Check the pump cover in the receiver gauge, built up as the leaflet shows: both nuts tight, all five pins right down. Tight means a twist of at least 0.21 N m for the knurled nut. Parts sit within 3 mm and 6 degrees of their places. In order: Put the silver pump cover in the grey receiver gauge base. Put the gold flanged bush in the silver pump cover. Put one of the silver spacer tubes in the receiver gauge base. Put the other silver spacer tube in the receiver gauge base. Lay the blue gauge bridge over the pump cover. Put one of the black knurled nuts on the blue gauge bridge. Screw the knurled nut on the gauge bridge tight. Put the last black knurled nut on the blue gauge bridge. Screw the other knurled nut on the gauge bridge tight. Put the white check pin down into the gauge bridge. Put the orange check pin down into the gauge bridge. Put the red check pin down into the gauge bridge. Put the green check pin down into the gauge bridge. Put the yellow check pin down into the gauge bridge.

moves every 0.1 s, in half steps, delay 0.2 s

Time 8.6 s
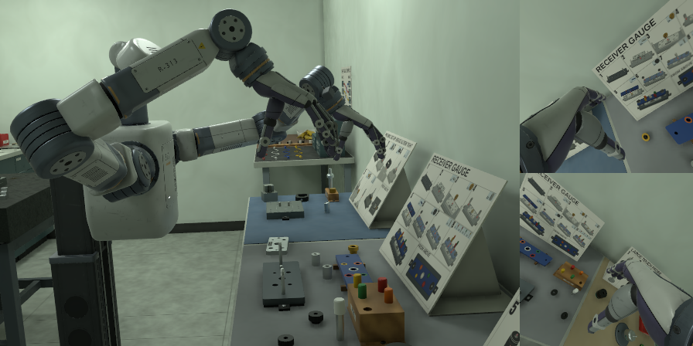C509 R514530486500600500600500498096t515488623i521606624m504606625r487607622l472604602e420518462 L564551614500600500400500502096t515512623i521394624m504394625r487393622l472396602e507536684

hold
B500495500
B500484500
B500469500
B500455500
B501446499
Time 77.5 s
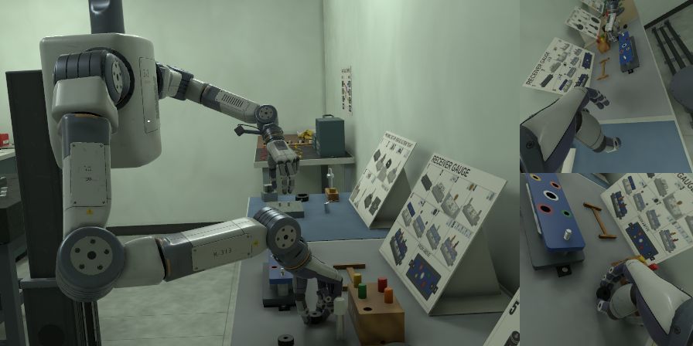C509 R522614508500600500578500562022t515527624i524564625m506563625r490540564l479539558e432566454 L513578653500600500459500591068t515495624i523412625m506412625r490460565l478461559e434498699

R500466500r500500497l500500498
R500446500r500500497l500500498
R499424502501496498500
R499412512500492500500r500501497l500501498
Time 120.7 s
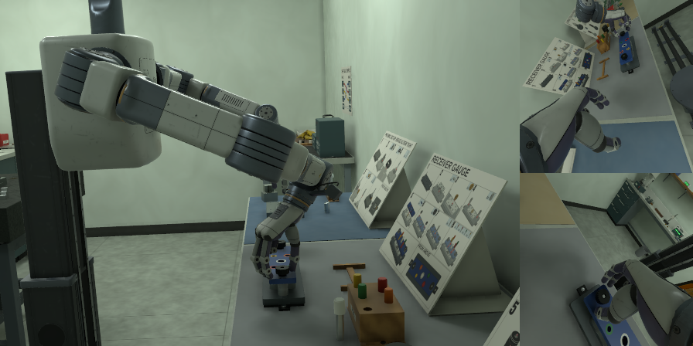C509 R507599533500600501412500452047t513513625i524575625m506574626r490540566l479539560e500527477 L513577653500600500459500591068t515495624i523412625m506412625r490460565l478461559e434498699

R500500500
R498500499
R487500494
R477500487
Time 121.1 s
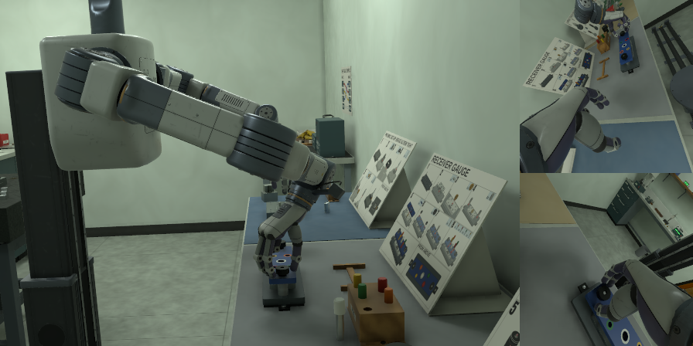C509 R508599534500600500412500452041t515519625i524575625m506574626r490540566l479539560e500527478 L513578653500600500459500591068t515495624i523412625m506412625r490460565l478461559e434498699

R483500479500494500500
R493500475500490500500
R493502473498488501500t502508499
R489502474498488501500t503511499
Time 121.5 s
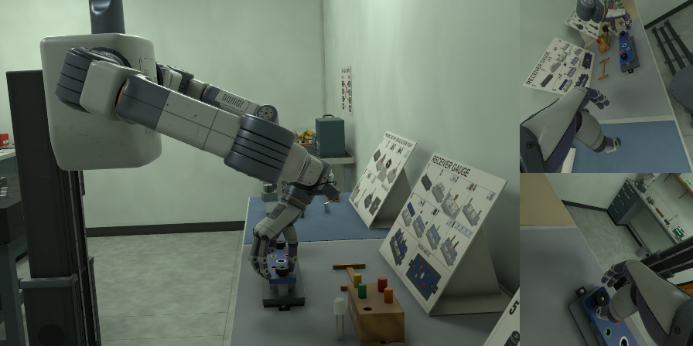C509 R505598532501600501413501450047t513513625i524575625m506574626r490540566l479539560e499527475 L513578653500600500459500591068t515495624i523412625m506412625r490460565l478461559e434498699

R481502480499486502500t502514499e499488487
R475502487499486502500t499516499e504484493
R473500499500486500500t496516498e506486502
R476498510500486500500t493511498e508488509
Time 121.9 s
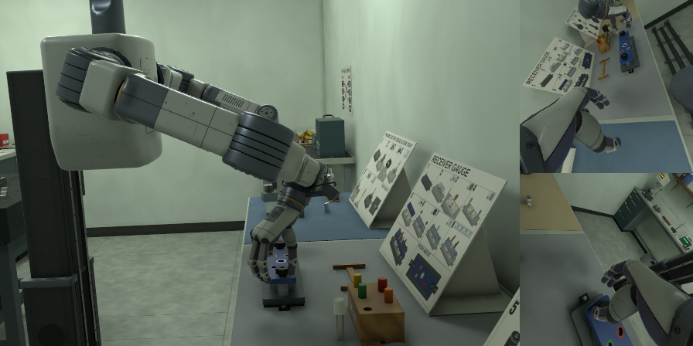C509 R504599527501600500418501443048t519511625i524575625m506574626r490540566l479539560e498525472 L513578653500600500459500591068t515495624i523412625m506412625r490460565l478461559e434498699

R482498518501486502500t491506499e510492517
R493502523499486502500t493499500
R504502522500486500500t496495501
R512502518500486500500t498492501
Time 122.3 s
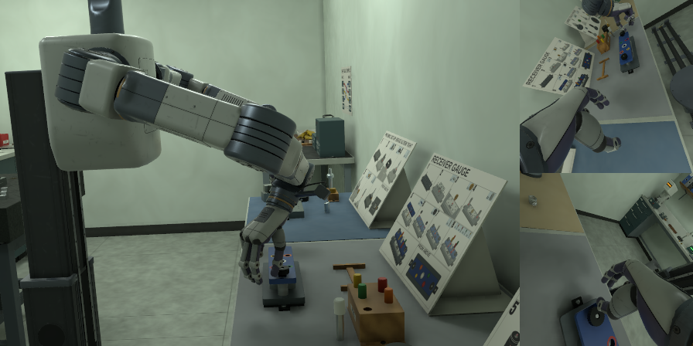C509 R499598527500600500424500435030t516530623i524575625m506574626r490540566l479539560e500523473 L512577653500600500459500591068t515495624i523412625m506412625r490460565l478461559e434498699

R519500514500488500500t500489502
R524500509500488500500t502488502
R529500502500488500500t504486502e508488515
R532502499501488498500t506484503e511478513
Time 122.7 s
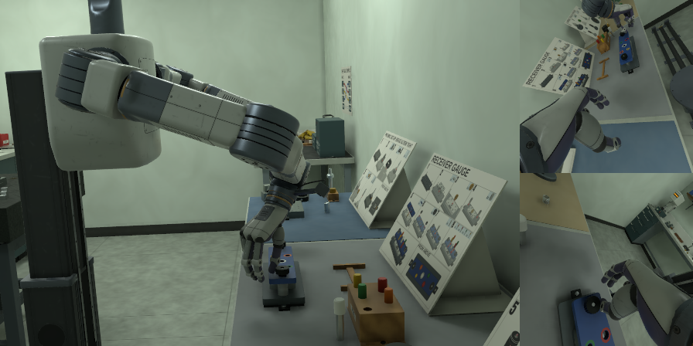C509 R500599531500600500431500428030t510529622i524575625m506574626r490540566l479539560e502523478 L512577653500600500459500591068t515495624i523412625m506412625r490460565l478461559e434498699

R536502506t509482503e514474523
R537500517t513483502e513482529
R523500513t510494500
Rt500504500
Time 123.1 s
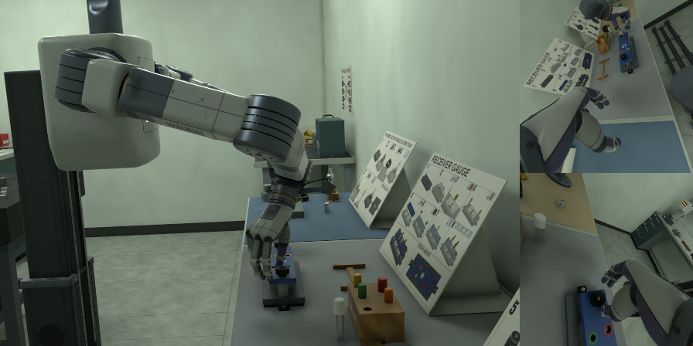C509 R505599532501600501437501422043t510516625i524575625m506574626r490540566l479539560e504519482 L512577653501600500459500591068t515495624i523412625m506412625r490460565l478461559e434498699

R498498499500500500500t497508500
R496500499
hold
hold
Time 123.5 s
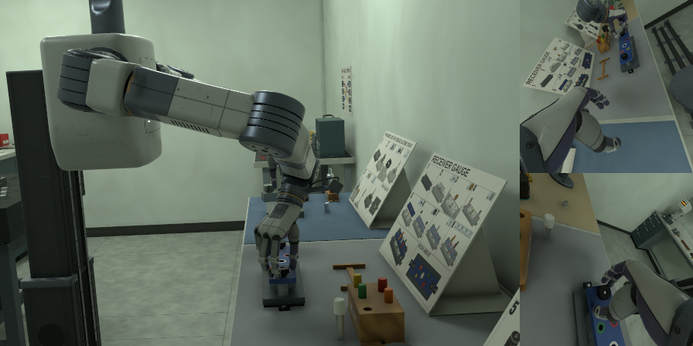C509 R508599534500600500437500423045t516515625i524575625m506574626r490540566l479539560e504518484 L513577653500600500459500591068t515495624i523412625m506412625r490460565l478461559e434498699

hold
R502500501
hold
R500500500
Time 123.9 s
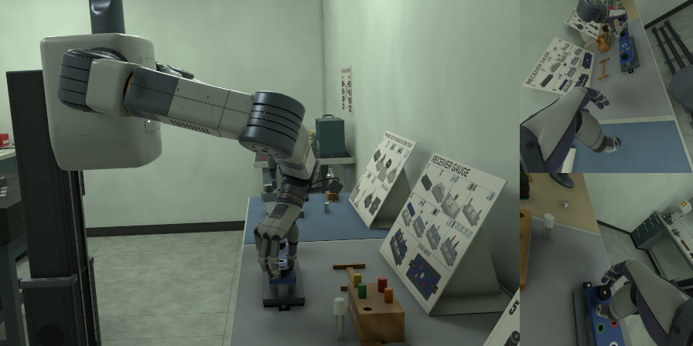C509 R508599534500600500437500423041t515518625i524575625m506574626r490540566l479539560e504518484 L513578653500600500459500591068t515495624i523412625m506412625r490460565l478461559e434498699

hold
hold
Rt500512500i500488500m501488500
hold
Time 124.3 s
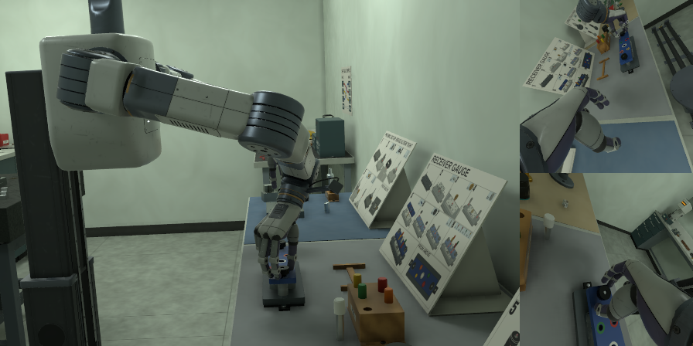C509 R508599534500600500437500423041t515519625i524575625m506574626r490540566l479539560e504518484 L513578653500600500459500591068t515495624i523412625m506412625r490460565l478461559e434498699

Rm500492500
Rt500508498i499496499m499496498r500500499l500501499
Rt501518494i498493497m499492496r500500497l501500497
Rt502527489i498488495m499488494l501500497
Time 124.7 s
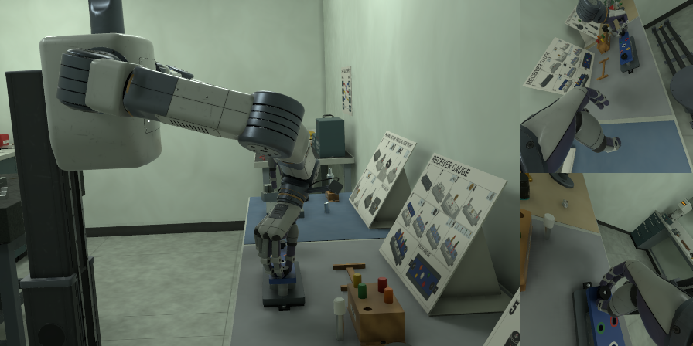C509 R508599534500600500437500423023t515527625i524565626m506565626r490540566l479539560e504518484 L513577653500600500459500591068t515495624i523412625m506412625r490460565l478461559e434498699

R500500500500522500500t503526490i498488496r500500497l501501497
R501500498500562500500t503526491i498487496m500487495r500500497l501500497
R499498498500592500500t503527490i498486496m500486494r500500497l500500498
R499498498500602500500t506530488i498485495m500484493r500500497l500500498e477514442
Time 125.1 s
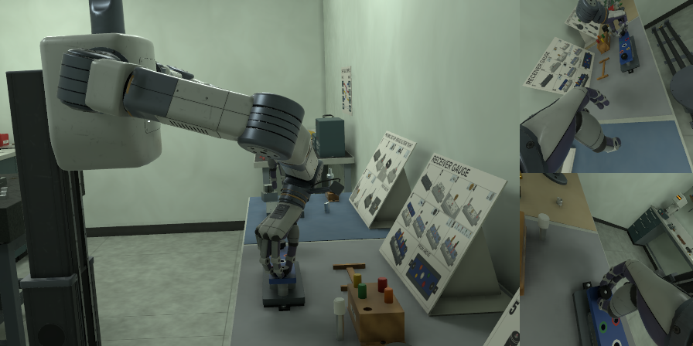C509 R508599534500600500428500431020t514530624i524564625m505565625r490540562l479540556e504519484 L513578653500600500459500591068t515495624i523412625m506412625r490460565l478461559e434498699

R498500499500604500500t508530488r500500497l500500498
R498500501502604501500t512530488i497488496l500501498
R498498501502602501500r500501498l500501498e460510422
R499498504500604500500t516529489
